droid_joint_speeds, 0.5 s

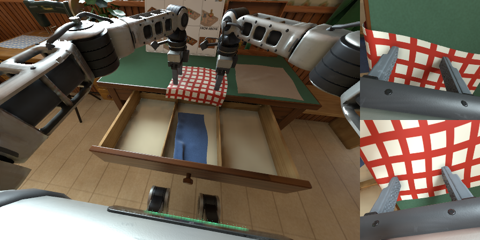R joints 93 9 -94 47 -86 89 -46, 586 -89 793, 0 0 -100, 99 -11 0, 70. L joints 92 4 -92 36 92 -90 -64, 603 89 793, 0 0 -100, 99 -10 0, 70. Torso joints 237. Base. Head 8 52. Camera 113 11 1103, 61 9 -79, 14 -99 0

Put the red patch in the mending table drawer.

[0.00, 0.00, 0.00, 0.00, 0.00, 0.00, 0.00, 0.49, 0.00, 0.00, 0.00, 0.01, 0.00, 0.00, 0.01, 0.48, -0.001, 0.000, 0.000, 0.000, 0.00, 0.00]
